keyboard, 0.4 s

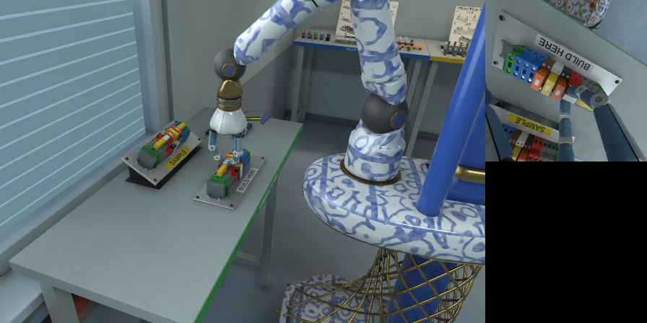R -21 473 844, 0 100 6, -38 5 -92, 81, tips 0 -119 120, 11 5 148, -13 6 150. Base. Camera 551, 2 49 87, 100 -4 0

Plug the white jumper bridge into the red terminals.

> f5 x15
